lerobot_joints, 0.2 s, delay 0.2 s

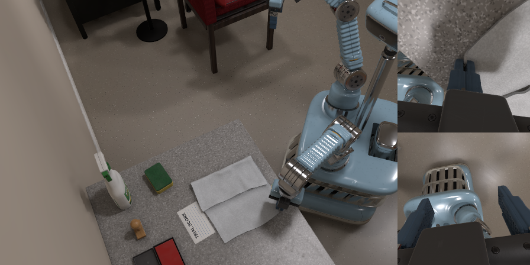R joints -32 13 -10 59 -18 115 15, 424 -202 961, 0 0 -100, 0 -100 0, 94. L joints 46 -2 -15 55 -5 105 26, 204 615 925, 11 3 -99, 99 0 11, 4. Torso joints 254. Camera 166 1154 2188, 26 -48 -84, -94 -34 -10
{"right_j1.pos": -31.9, "right_j2.pos": 12.9, "right_j3.pos": -9.7, "right_j4.pos": 58.8, "right_j5.pos": -18.1, "right_j6.pos": 115.2, "right_j7.pos": 15.5, "right_grip.pos": 100, "left_j1.pos": 46.5, "left_j2.pos": -2.1, "left_j3.pos": -14.6, "left_j4.pos": 54.6, "left_j5.pos": -5.2, "left_j6.pos": 105.2, "left_j7.pos": 25.5, "left_grip.pos": 4, "t1.pos": 254.2}

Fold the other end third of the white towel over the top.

{"right_j1.pos": -31.9, "right_j2.pos": 12.9, "right_j3.pos": -9.7, "right_j4.pos": 58.7, "right_j5.pos": -18.1, "right_j6.pos": 115.2, "right_j7.pos": 15.4, "right_grip.pos": 100, "left_j1.pos": 44.9, "left_j2.pos": -1.7, "left_j3.pos": -12.8, "left_j4.pos": 52.1, "left_j5.pos": -9.6, "left_j6.pos": 107.0, "left_j7.pos": 24.0, "left_grip.pos": 2, "t1.pos": 254.2}
